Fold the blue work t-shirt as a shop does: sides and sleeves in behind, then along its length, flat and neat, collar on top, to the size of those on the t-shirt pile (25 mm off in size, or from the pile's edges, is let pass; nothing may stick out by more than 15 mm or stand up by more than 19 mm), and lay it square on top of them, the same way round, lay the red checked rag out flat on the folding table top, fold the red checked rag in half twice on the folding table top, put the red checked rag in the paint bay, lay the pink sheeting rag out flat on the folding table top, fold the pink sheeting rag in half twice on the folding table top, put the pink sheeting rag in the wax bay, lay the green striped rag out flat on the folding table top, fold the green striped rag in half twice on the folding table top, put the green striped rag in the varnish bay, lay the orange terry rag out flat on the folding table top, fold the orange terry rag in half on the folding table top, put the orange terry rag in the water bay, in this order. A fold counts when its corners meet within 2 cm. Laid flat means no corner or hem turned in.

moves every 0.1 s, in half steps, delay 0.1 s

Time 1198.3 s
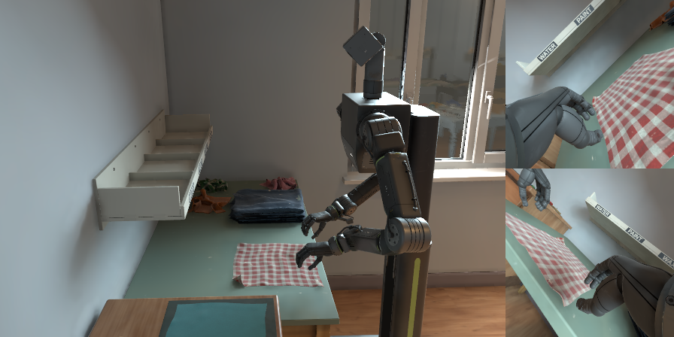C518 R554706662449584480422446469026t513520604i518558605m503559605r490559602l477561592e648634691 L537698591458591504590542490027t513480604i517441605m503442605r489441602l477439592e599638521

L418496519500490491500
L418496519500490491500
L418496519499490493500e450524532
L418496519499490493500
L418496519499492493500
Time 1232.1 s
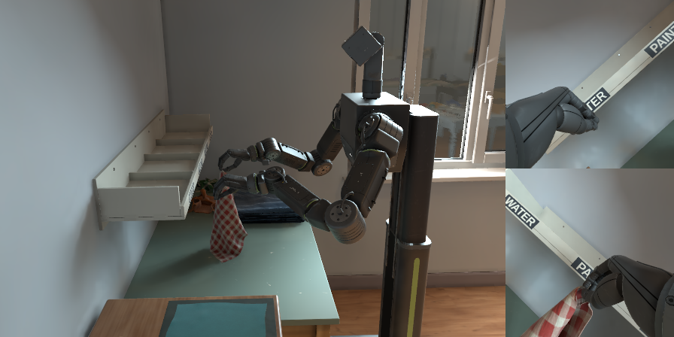C518 R469635659434574487428432484000t514536602i517549604m503548604r490545602l477546592e571646712 L469634590433574510573568490000t511464605i518459605m503457605r489458602l477456592e560627522

R524562500500500496500 L523564502500500496500
R535564501 L534566503500500496500
R541566502502500496500e551512500 L543566502
R546566501502500496500 L548562500497500496500
R550564501503500495500 L550560501498500495500
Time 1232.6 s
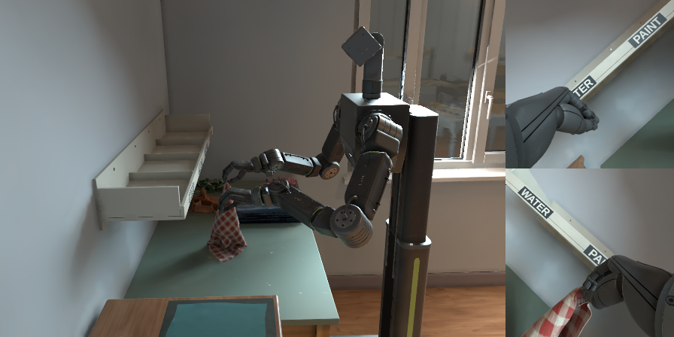C518 R476649659436576487426435484000t514536602i517549604m503548604r490545602l477546592e581649711 L475649591435576510575565489000t511464605i518459605m503457605r489458602l477456592e567632523

R552562502501500494500 L553560500
R553560500501500494500 L554560499500500496500e536512495
R555560499501500494500 L554558497498500495500
R556560498501500494500 L554556499499500493500
R556558498501500494500 L555558499499500493500
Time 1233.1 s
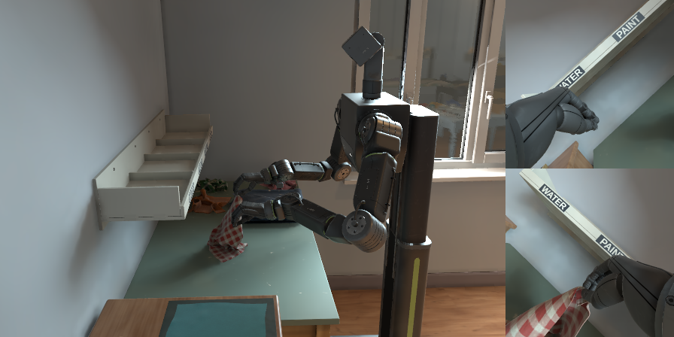C518 R486662660439578488423438484000t514536602i517549604m503548604r490545602l477546592e593651710 L486661590438578509577562489000t511464605i518459605m503457605r489458602l477456592e574635522

R556558498501500494500 L557558500499500493500
R558556498502500492500 L558558498499500493500
R558556498502500492500 L559558497500500491500
R559552497502500492500 L559556497498500490500
R559552497502500490500 L558552498498500490500
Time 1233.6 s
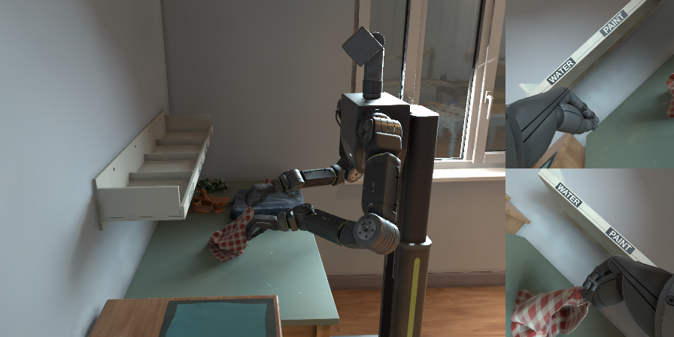C518 R497673659443581488421441483000t514536602i517549604m503548604r490545602l477546592e606651707 L496672590442581509580559489000t511464605i518459605m503457605r489458602l477456592e583637521

R558554498502500490500 L558552498498500490500
R557554500502500490500 L557554500498500490500e527504499
R557554500502500490500 L559556501498500490500e526504501
R557554500502500490500 L559556501498500490500e526504501
R557554500503500488500 L559554501499500488500
